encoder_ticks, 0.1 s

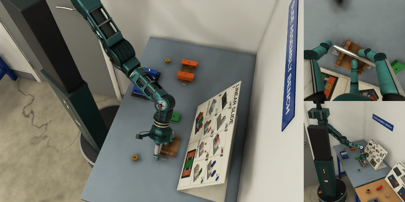R joints 93 40 36 -40 -60 -104, -6 -522 29, 0 0 -100, 89 45 0, 58, tips 0 -71 153, 18 10 153, -18 10 153. Torso joints 844. Base. Camera -325 -876 1128, 34 42 -84, 70 -71 -6
3103,2501,2457,1595,1363,863,58,0,-71,153,18,10,153,-18,10,153,844,0,0,2048

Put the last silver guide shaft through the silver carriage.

3103,2499,2459,1595,1362,862,44,0,-66,153,10,5,153,-10,5,153,844,0,0,2048
